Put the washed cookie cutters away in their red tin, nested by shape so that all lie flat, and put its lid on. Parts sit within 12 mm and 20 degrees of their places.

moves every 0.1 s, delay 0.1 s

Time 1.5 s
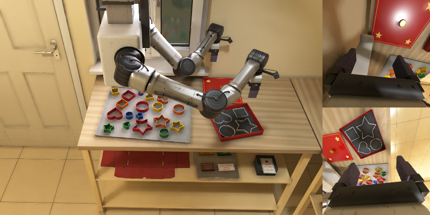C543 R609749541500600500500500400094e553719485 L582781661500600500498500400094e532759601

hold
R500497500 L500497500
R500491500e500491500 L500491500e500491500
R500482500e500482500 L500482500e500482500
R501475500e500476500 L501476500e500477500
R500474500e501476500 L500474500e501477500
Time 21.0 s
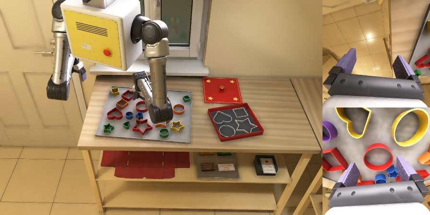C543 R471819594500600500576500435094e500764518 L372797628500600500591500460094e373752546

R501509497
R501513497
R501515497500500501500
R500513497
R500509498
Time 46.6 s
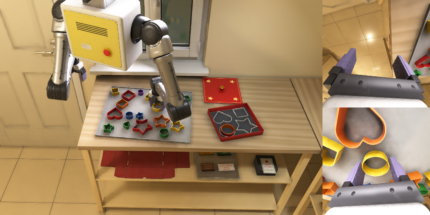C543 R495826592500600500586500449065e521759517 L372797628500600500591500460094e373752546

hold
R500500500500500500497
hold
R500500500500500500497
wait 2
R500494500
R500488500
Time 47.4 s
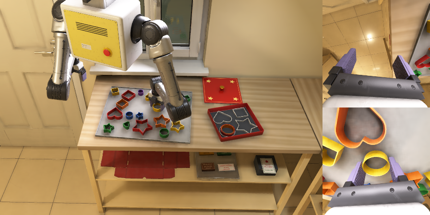C543 R495825592500600500586500449061e521759517 L372797628500600500591500460094e373752546

R501481500
R503476498
R513475493
R526479487
R539487481
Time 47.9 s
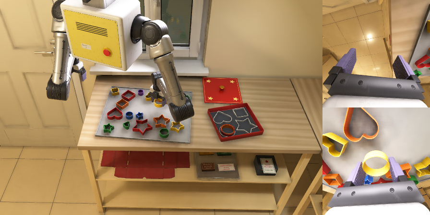C543 R499814590500600500586500449061e524756515 L372796628500600500591500460094e373752546

R546495479e537469482
R549500478
R549501478
R548500477
R548499476
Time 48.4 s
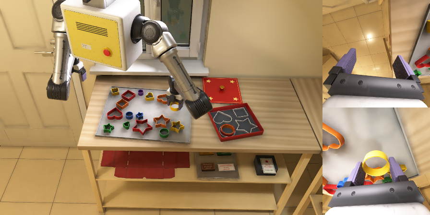C543 R524812579500600500586500449061e542740505 L372797628500600500591500460094e373752546

R548498476
R547498476
R547500477
R547501478
R547500477
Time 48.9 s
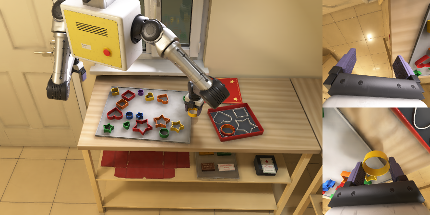C543 R549812566500600500586500449061e557719501 L372797628500600500591500460094e373752546

R547499477
R547500478
R546501480
R544501480
R542501480
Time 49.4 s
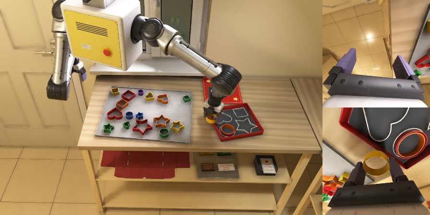C543 R574812555500600500586500449061e567702504 L372797628500600500591500460094e373752546

R537502482
R532503484
R526505487
R520507490
R511509493
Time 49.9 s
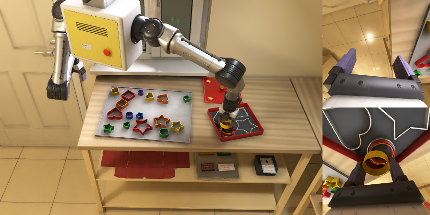C543 R591814546500600500586500449061e572697508 L372797628500600500591500460094e373752546

R505509496
R502507499
R501504500
R500502501
R500502500
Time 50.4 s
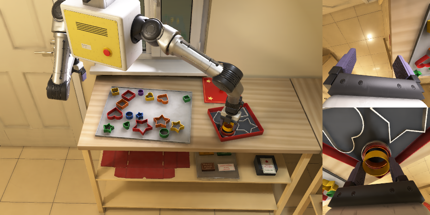C543 R594817545500600500586500449061e569702507 L372797628500600500591500460094e373752546

hold
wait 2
R500501500
R500503499
R501504499
R501504500
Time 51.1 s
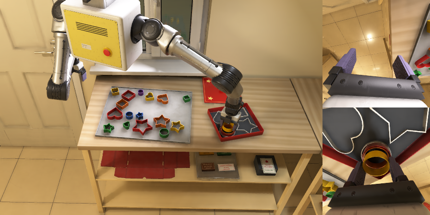C543 R594818545500600500586500449061e569704506 L372797628500600500591500460094e373752546

R501505501
R500505500
R500505500
R500505500
R500505500
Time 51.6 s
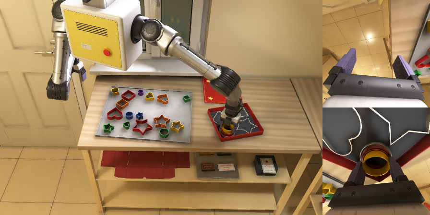C543 R594821545500600500586500449061e567707506 L372797628500600500591500460094e373752546

R500505499
R500505499
hold
R500501501
hold
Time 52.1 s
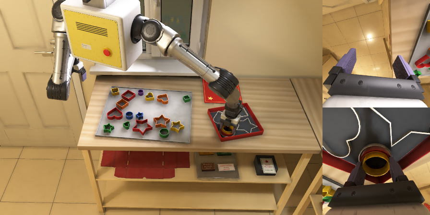C543 R594823545500600500586500449061e566710506 L372797628500600500591500460094e373752546

hold
hold
R500500500500500500510
hold
hold
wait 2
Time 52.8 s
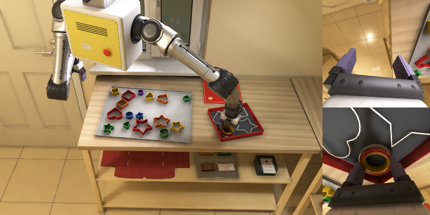C543 R594823545500600500586500449071e566710506 L372797628500600500591500460094e373752546

hold
R500497499
R500493499
R499486499
R496479499
R486479499
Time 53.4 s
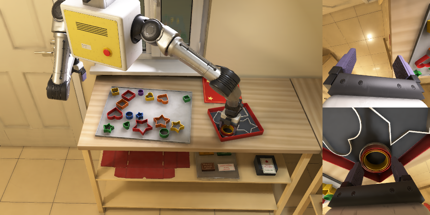C543 R594820545500600500586500449071e568706506 L372797628500600500591500460094e373752546

R471485499
R457493498500500500497
R449498497e490499484
R447500496e481509475
R448501496500500501497e476514472
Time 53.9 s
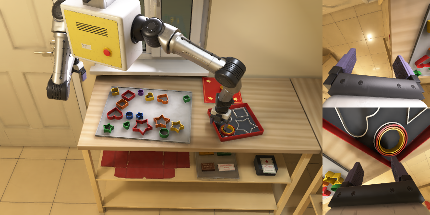C543 R577813544501600500586499450068e570695504 L372797628500600500591500460094e373752546

R449500497500500501496e473516473
R447501497500500500500e471518474
R445501497
R446502496
R448501496
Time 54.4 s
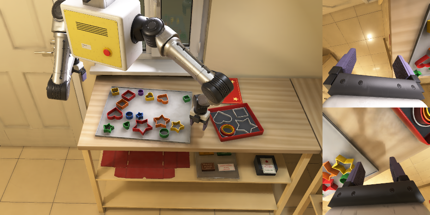C543 R549814542501600500586500450064e555704490 L372797628500600500591500460094e373751546

R448500496
R449500497
R453501498
R458502499
R462503499
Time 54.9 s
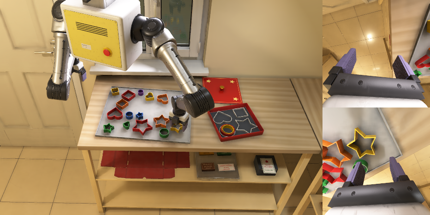C543 R522814540501600500586500450064e536714480 L372797628500600500591500460094e373751546

R468505498
R474506499
R481508499
R489509499
R495508499
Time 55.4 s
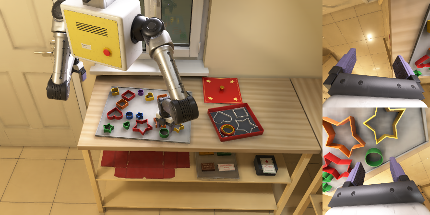C543 R506817540500600500586500450064e522720477 L372797628500600500591500460094e373751546

R499504500
R500502500
R500502500
hold
hold
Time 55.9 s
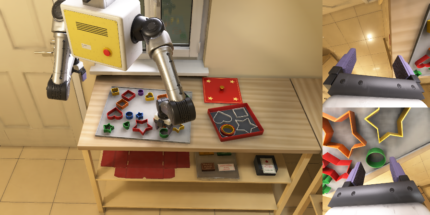C543 R505819540500600500586500450064e521722477 L372797628500600500591500460094e373751546

hold
R500503500
R499506500
R499508501
R500508501
R501508501
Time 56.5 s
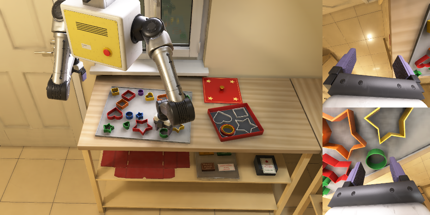C543 R504821540500600500586500450064e520724478 L372797628500600500591500460094e373751546

R501507500
R500505500
R500503500
R500502500
hold
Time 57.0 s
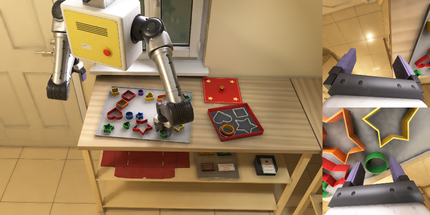C543 R505825540500600500586500450064e519726479 L372797628500600500591500460094e373751546

hold
R500500500500500500497
hold
hold
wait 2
R500500500500500500497
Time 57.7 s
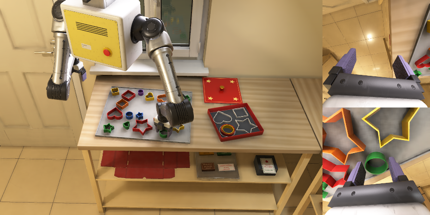C543 R505825540500600500586500450061e519726479 L372797628500600500591500460094e373751546

hold
R500500500500500500497
hold
R500500500500500500497
hold
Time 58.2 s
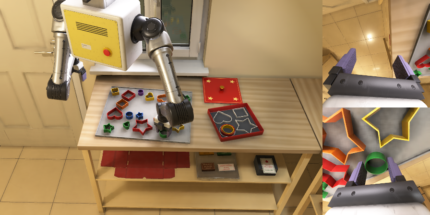C543 R505825540500600500586500450052e519726479 L372797628500600500591500460094e373751546

R500500500500500500497
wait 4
R500495500
R500488500
R501480500
R505476500
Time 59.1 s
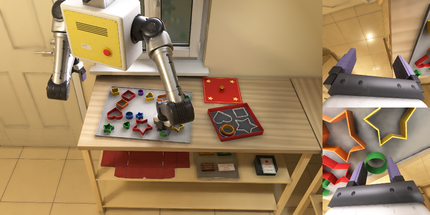C543 R505821540500600500586500450052e519724478 L372797628500600500591500460094e373751546

R518477501e524482499
R533481503
R546489504
R551496503
R553499502
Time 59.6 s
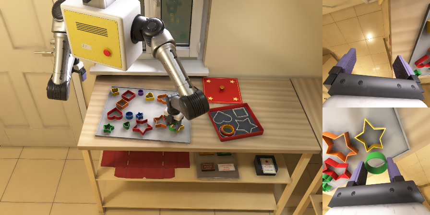C543 R520812541500600500586500450052e533715479 L372797628500600500591500460094e373752546

R553499502
R553500502
R554500502
R554499503
R553499504
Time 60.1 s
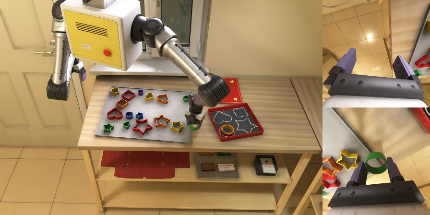C543 R548812542500600500586500450052e553704488 L372797628500600500591500460094e373752546

R553500504e532481529
R553501504
R551501503
R547501502
R542501502
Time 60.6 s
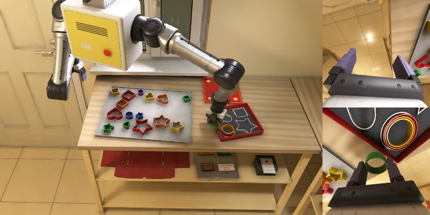C543 R576812544500600500586500449052e569695503 L372797628500600500591500460094e373752546

R536503502
R529505500
R523508500
R515509500
R507509501
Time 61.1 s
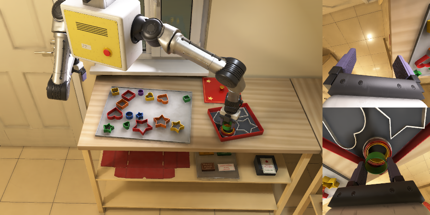C543 R593815544500600500586500450052e572697509 L372797628500600500591500460094e373752546

R502506500
R501504500
R501502500
R500501500
hold
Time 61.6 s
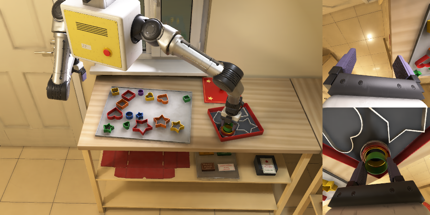C543 R594817545500600500586500450052e570702507 L372797628500600500591500460094e373752546

hold
R500501501
R500503502
R500505502
R500506501
R500505501
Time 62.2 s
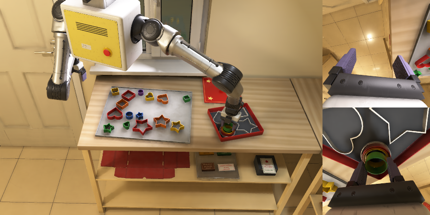C543 R594819545500600500586500449052e569704507 L372797628500600500591500460094e373752546

R500505500
R500505500
R500505500
R500505500
R501505500
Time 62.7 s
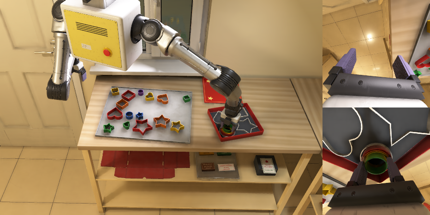C543 R594821545500600500586500450052e567708507 L372797628500600500591500460094e373752546

R500504500
R500503500
hold
hold
hold
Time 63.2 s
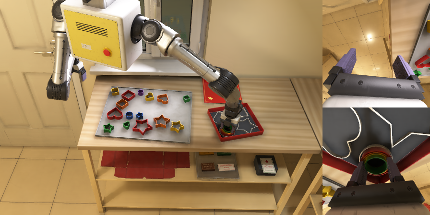C543 R594823545500600500586500450052e566710507 L372797628500600500591500460094e373752546

R500500500500500500510
hold
hold
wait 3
R500497500
R501492500
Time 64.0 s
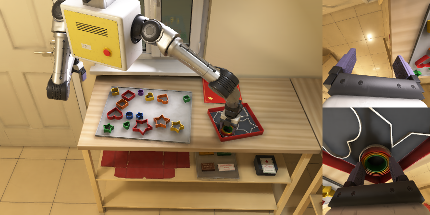C543 R594823545500600500586500450062e566710507 L372797628500600500591500460094e373752546

R500485500
R497479500
R487479503500501500500
R472484507500503500500
R458491509500505501500
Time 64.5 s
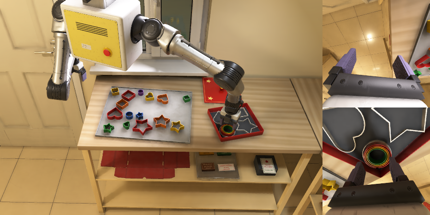C543 R592815546501600500586500449062e571699508 L372797628500600500591500460094e373752546

R451497510500505501500e492503488
R449500510500505500497e483516479
R449501509500506500500
R449501510500506500500
R450501511500505500500
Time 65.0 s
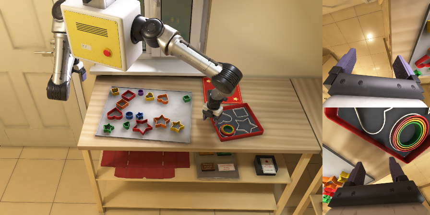C543 R567813551500600500581500441062e566701501 L372797628500600500591500460094e373752546

R449502511500505500497
R449501510500506500496
R448501510500506501500
R448501510500505501500
R449501511501505500500
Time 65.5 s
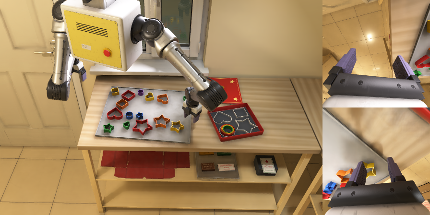C543 R540813556500600500574500433055e551717493 L372797628500600500591500460094e373752546

R449501511501505500500
R448501511500506500500
R448500511500506500500
R448499512500505500500
R449499511500505500500
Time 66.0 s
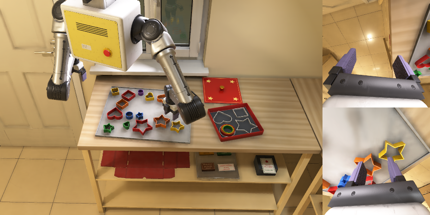C543 R512814562500600500567500426055e530734490 L372797628500600500591500460094e373752546

R449500511500506500500e457522505
R447501510500506501500
R447500510500505501500
R447499510500505500500
R450499510500505500500
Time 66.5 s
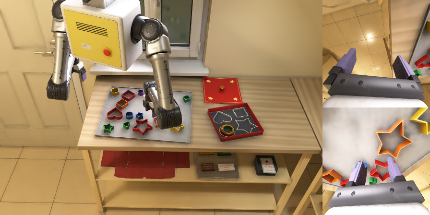C543 R485813568500600500559500419055e506746492 L372797628500600500591500460094e373751546

R454500510500505500500e461510510
R460502509500504500500
R465503509500504500500
R470505507500503501500
R476508505500503501500
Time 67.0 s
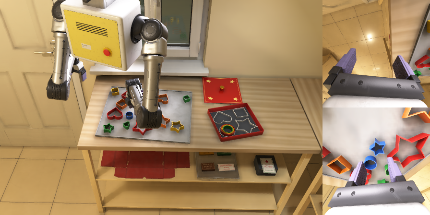C543 R461814573501600500552500415055e485751497 L372797628500600500591500460094e373751546

R484509503500502500500
R491509502
R496507501
R499505500
R500503500
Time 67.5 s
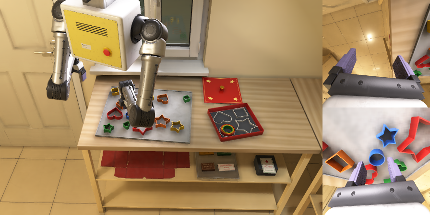C543 R453818575500600500550500413055e478752500 L372797628500600500591500460094e373751546

hold
R500501500
hold
R500500500
hold
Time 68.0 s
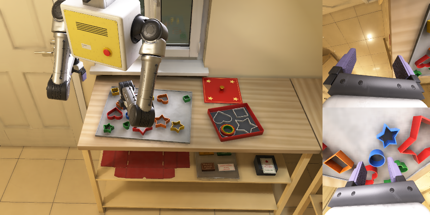C543 R453819575500600500550500413055e478752500 L372797628500600500591500460094e373751546

hold
R500502499
R500505499
R500508498
R500509499
R500509500
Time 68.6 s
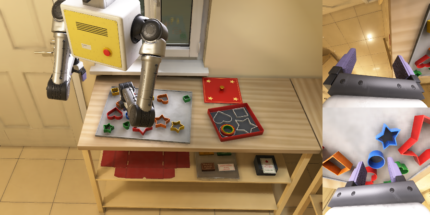C543 R453822574500600500550500413055e478752500 L372797628500600500591500460094e373751546

R500507500
R500504500
R500502500
R500502500
hold
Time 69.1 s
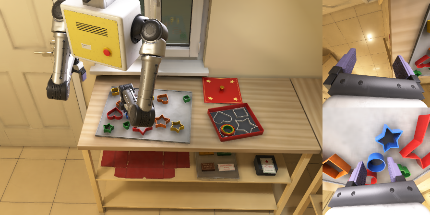C543 R453824574500600500550500413055e479753501 L372797628500600500591500460094e373751546

hold
R500500500500500500497
hold
hold
R500500500500500500497
hold
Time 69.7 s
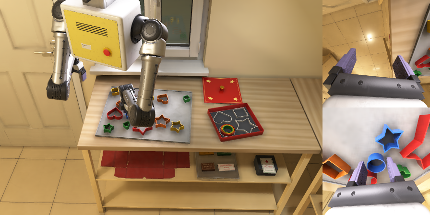C543 R453825574500600500550500413049e479753501 L372797628500600500591500460094e373751546

R500500500500500500497
hold
R500500500500500500497
hold
R500500500500500500497
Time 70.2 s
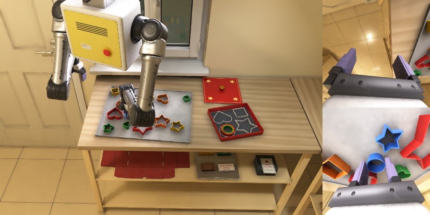C543 R453825574500600500550500413043e479753501 L372797628500600500591500460094e373751546

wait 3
R500500500500500500497
hold
hold
R500495499
R501489499
R501481500e502497495
R503477500e504497495
R515477498500499500500
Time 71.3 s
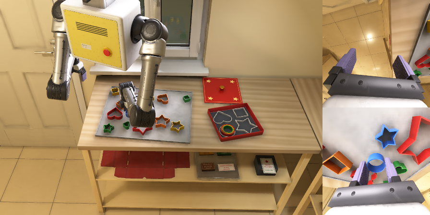C543 R454819574500600500550500413043e479752500 L372797628500600500591500460094e373751546

R530481494500498500500
R544489491500497500500
R551496490500496500500
R552500489500496500500e546491490
R551501489500497500500e547489491
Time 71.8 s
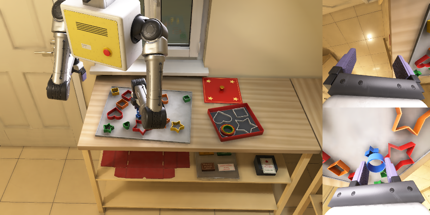C543 R473812570500600500554500416043e492749494 L372797628500600500591500460094e373751546

R551501489500497499500
R552501489500496499500
R552500488500496500500
R552500488500497500500
R552501488500496500500
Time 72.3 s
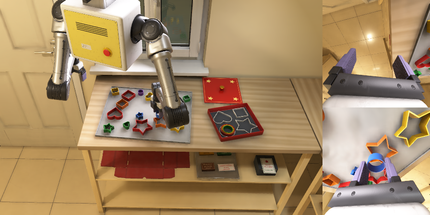C543 R501812564500600500559500420043e516740489 L372796628500600500591500460094e373752546

R552501488500496500500e545473499
R553500489500496500500e544471502
R552499491500497500500e539471504
R551500491500497499500e536471505
R552501490500496499500e535471507
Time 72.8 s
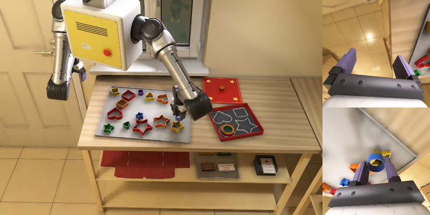C543 R529812559500600500565500424043e539726489 L372796628500600500591500460094e373752546

R552500489500496500500e532470508
R551499489500496500500e530470510
R551500489500497500500
R552500488500497500500
R553499488500496500500
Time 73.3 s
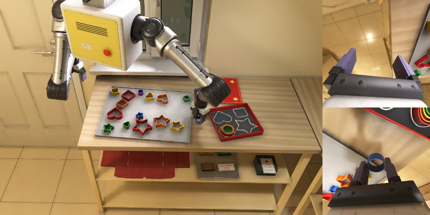C543 R556813553500600500570500428043e556710494 L372797628500600500591500460094e373751546

R551499489499496500500
R548500490499497499500
R545501490500497499500
R541502491500497500500
R536502493500497500500
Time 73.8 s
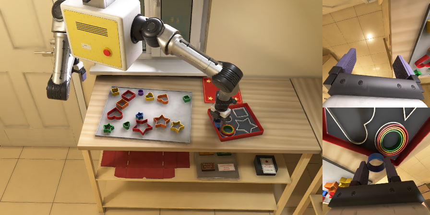C543 R582813547500600500574500433043e568699503 L372797628500600500591500460094e373751546

R528505495
R521508496500499500500
R513509497500499500500
R507507498
R502505499
